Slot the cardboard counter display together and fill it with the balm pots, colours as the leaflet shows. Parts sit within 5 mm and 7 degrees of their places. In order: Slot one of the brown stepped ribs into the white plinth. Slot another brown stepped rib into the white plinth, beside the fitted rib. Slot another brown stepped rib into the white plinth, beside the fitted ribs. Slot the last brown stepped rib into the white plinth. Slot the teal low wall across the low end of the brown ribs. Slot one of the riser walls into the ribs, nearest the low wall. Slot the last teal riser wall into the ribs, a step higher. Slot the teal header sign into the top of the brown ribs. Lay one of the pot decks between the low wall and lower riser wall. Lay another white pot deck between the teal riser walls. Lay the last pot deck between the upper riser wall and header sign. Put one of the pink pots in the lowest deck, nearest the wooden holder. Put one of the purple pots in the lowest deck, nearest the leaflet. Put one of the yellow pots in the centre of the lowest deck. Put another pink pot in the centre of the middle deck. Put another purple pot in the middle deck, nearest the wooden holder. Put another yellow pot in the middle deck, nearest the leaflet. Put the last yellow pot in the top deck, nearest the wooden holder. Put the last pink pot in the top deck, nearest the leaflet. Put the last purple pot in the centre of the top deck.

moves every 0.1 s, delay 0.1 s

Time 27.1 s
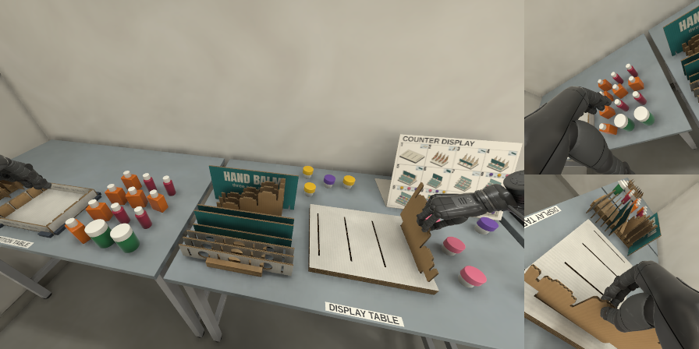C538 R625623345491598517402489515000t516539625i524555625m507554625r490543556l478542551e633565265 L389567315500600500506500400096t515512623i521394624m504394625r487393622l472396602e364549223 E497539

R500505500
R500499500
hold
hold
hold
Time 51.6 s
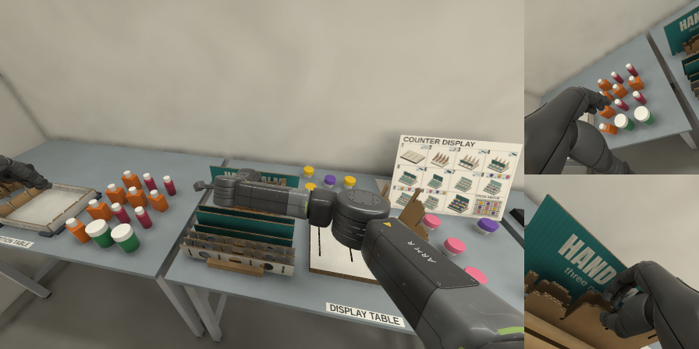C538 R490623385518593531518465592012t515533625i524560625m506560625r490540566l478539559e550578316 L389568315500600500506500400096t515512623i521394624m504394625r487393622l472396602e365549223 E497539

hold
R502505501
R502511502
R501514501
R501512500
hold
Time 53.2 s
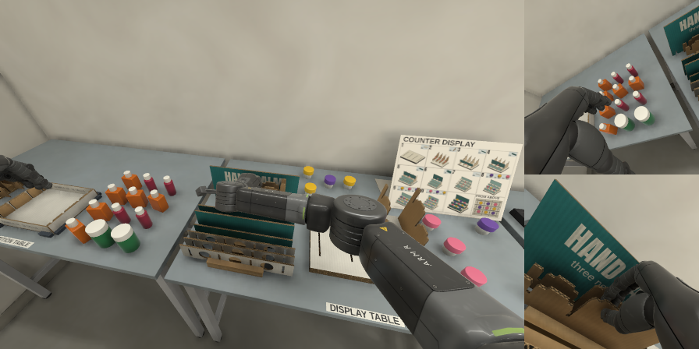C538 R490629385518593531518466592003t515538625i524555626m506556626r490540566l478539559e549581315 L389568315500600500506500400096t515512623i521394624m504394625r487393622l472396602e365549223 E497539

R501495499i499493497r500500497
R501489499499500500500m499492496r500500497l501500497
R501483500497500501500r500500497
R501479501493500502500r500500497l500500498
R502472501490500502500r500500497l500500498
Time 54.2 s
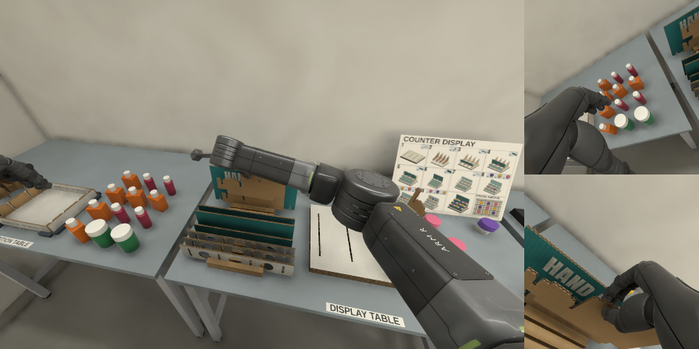C538 R490603386516597517519480596000t515540624i523555625m506555625r490541557l478541552e550568318 L389568315500600500506500400096t515512623i521394624m504394625r487393622l472396602e365549223 E497539

R502447499
R502455499
R502468499r500501499e497480500
R501483499
hold
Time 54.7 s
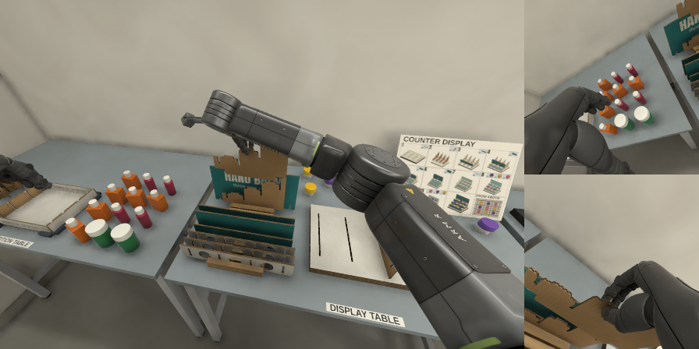C538 R490580386516597517519480596000t515540624i523555625m506555625r490542556l478541551e549555319 L389568315500600500506500400096t515512623i521394624m504394625r487393622l472396602e365549223 E497539

hold
R504495500500496500500
R507489500499491500500
R516482502498487500500
R525477502497483500500
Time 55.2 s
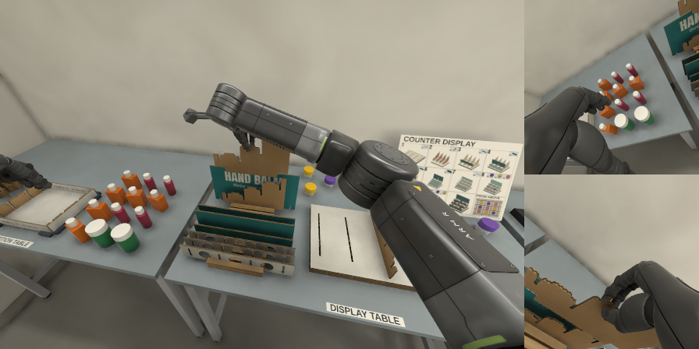C538 R492578386515597517511481598000t515540624i523555625m506555625r490542556l478541551e551554319 L389568315500600500506500400096t515512623i521394624m504394625r487393622l472396602e365549223 E497539

R536475502497480500500
R545475501498477500500
R552480498498476499500
R556486495498475499500e560502487
R557495490498475499500
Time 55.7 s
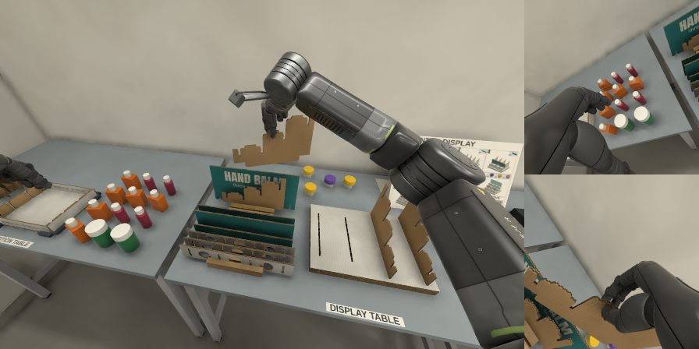C538 R512567387510598518474485595000t515540624i523555625m506555625r490542556l478541551e574552318 L389568315500600500506500400096t515512623i521394624m504394625r487393622l472396602e364549223 E497539

R559503486499475500500
R559513482499475500500
R559520480499476500500
R556528477499477500500
R553534475499478500500
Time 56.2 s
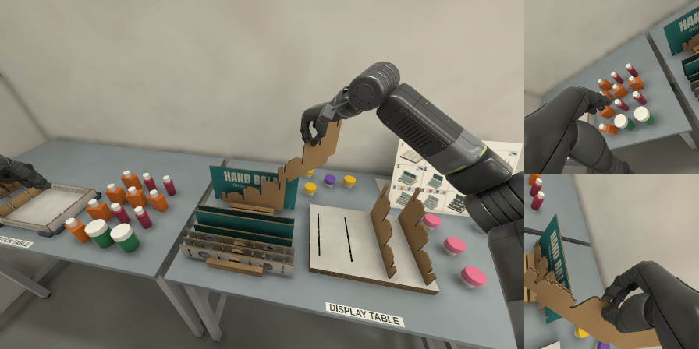C538 R540572379503598519436487576000t515540624i523555625m506555625r490542556l478541551e603560305 L389568315500600500506500400096t515512623i521394624m504394625r487393622l472396602e364549222 E497539

R549539474499478500500t500515495i499493497m500495498r499501499
R546543473500479501500
R542546473500480501500e530513459
R539549473500481501500
R535550474499482501500
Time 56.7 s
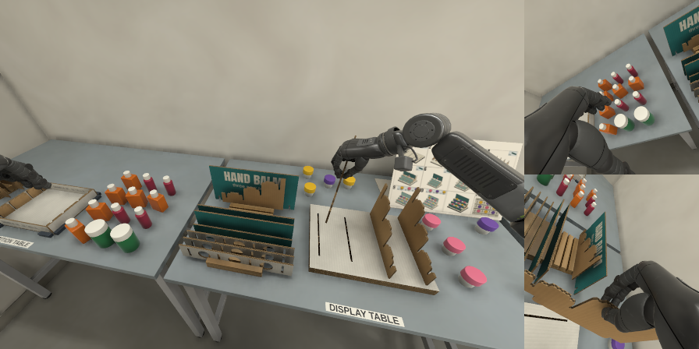C538 R563593366495598519413486548000t514540625i524554625m506555625r490543556l478542551e622569285 L389568315500600500506500400096t515512623i521394624m504394625r487393622l472396602e364549223 E497539

R531551476499483501500
R525547480500484502500
R518542484500485502500
R512533489500488501500
R506524494500490500500
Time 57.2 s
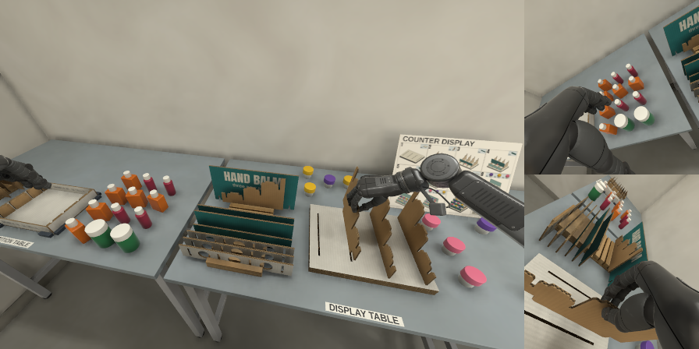C538 R575617355487598517404483522000t514540625i524554625m506555625r490543556l478542551e628575272 L389567315500600500506500400096t515512623i521394624m504394625r487393622l472396602e364549223 E497539

R503513497499494500500
hold
hold
Rt502515494i499495498m500494497
hold
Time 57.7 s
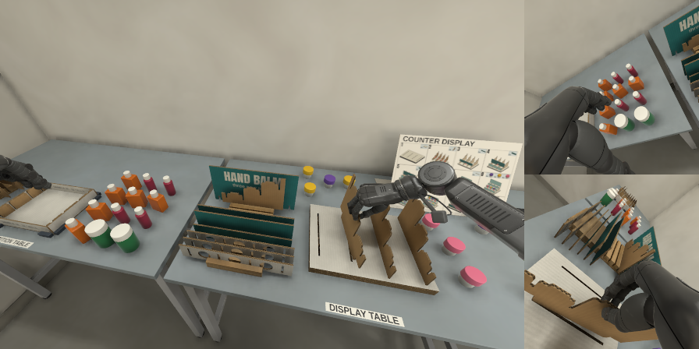C538 R576622354486598515403483515000t514540625i524554625m506555625r490543556l478542551e627578273 L389568315500600500506500400096t515512623i521394624m504394625r487393622l472396602e364549223 E497539

hold
hold
R499500501
hold
hold
hold
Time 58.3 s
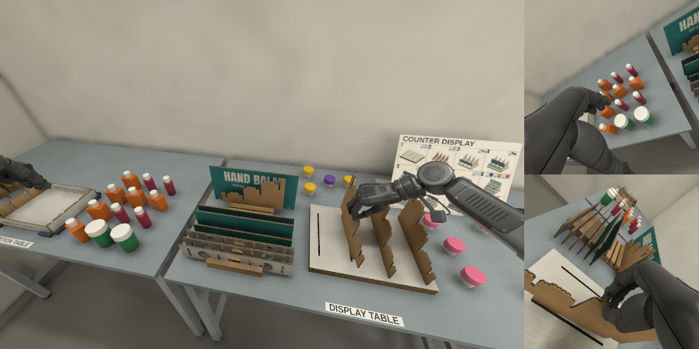C538 R576622354486598515403484515000t515540624i524555625m507556625r490543556l478542551e627578273 L389568315500600500506500400096t515512623i521394624m504394625r487393622l472396602e364549223 E497539

R500499500501503498500
R500498500502505497500
R500497499502505497500
R500497499501505498500
hold
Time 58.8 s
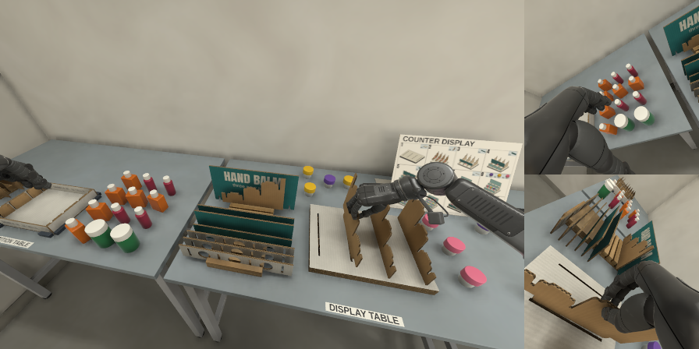C538 R576621355490598518403487521000t515540624i524555625m507556625r490543556l478542551e628577272 L389568315500600500506500400096t515512623i521394624m504394625r487393622l472396602e364549223 E497539

hold
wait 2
R501500500
R501502499501500499500
R501504499
R501504499
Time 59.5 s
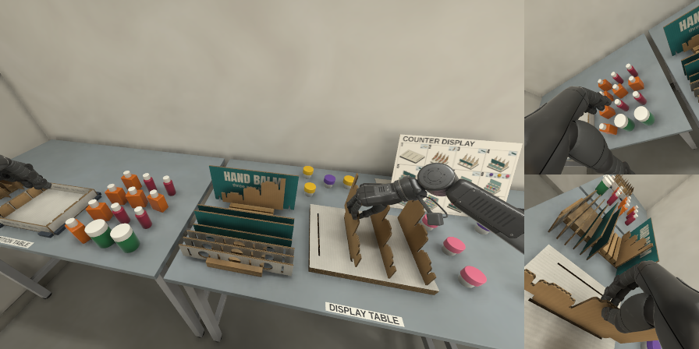C538 R576622354491598518403487523000t515540624i524555625m507556625r490543556l478542551e629576271 L389568315500600500506500400096t515512623i521394624m504394625r487393622l472396602e364549223 E497539

R501503499
R500503500
R500504500
R500505500t503515495i498494498m499493497
R501505500
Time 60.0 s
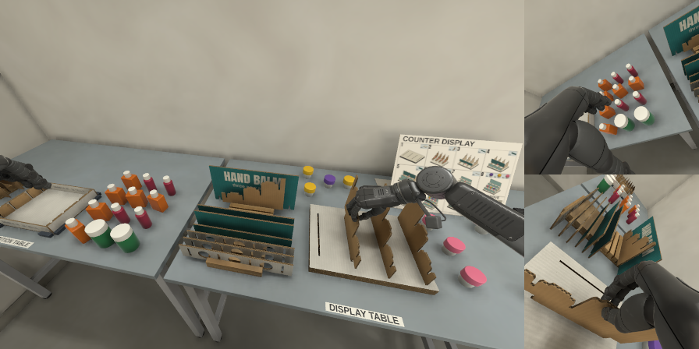C538 R577624354492598519403488523000t515540624i524555625m507556625r490543556l478542551e629577270 L389568315500600500506500400096t515512623i521394624m504394625r487393622l472396602e364549223 E497539

R500505500
R500506500
R501507501
R501507501
R500506500
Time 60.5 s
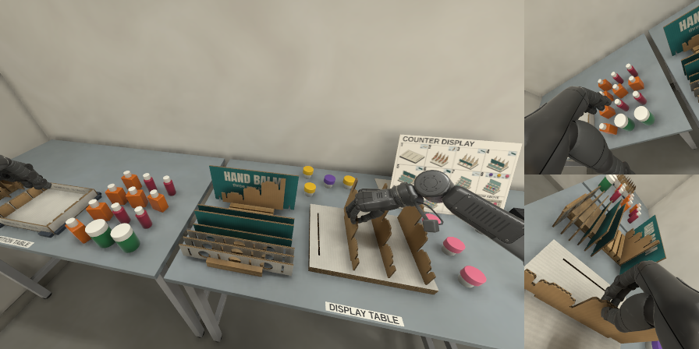C538 R577627354492598519403488523000t515540625i523555625m506555625r490543556l478542551e628578270 L389567315500600501506500400096t515512623i521394624m504394625r487393622l472396602e364549223 E497539

hold
R500501499
hold
R500500500
hold
Rt501510497i499496499m500496498
Rt500502500i500499500m500499500
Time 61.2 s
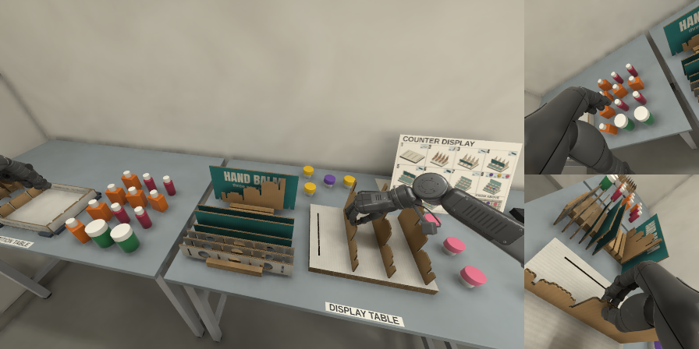C538 R577629354492598519403488523002t515538625i523555625m507556625r490543556l478542551e628578270 L389568315500600500506500400096t515512623i521394624m504394625r487393622l472396602e364549223 E497539

Rt500499500i500501500m500501500
Rt500499500i500502500m500502500
Rt500499500i500502500m500502500
Rt500498500i500503500m500503500
Rt500495500i500504500m500504500r500499502l500500502
Rm500502500r500498506l500499504
Rt501497499r500498506l500499503
Rr501497504l501498505
